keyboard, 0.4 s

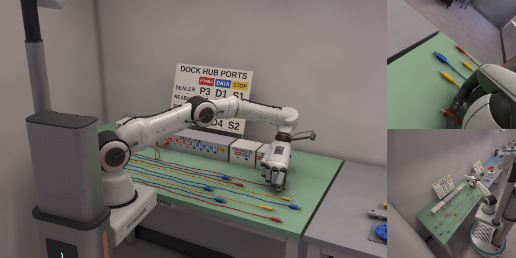R 345 835 1537, 1 100 -1, -44 0 -90, 0, tips 24 54 153, 26 80 155, 9 62 93, -14 58 83, -30 58 75. Base. Camera 831, 0 35 94, 100 1 0

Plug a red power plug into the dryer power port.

> a1 r16 w2 q3 l1 middle 0 2 -2 ring 0 2 -2 little 0 1 -2
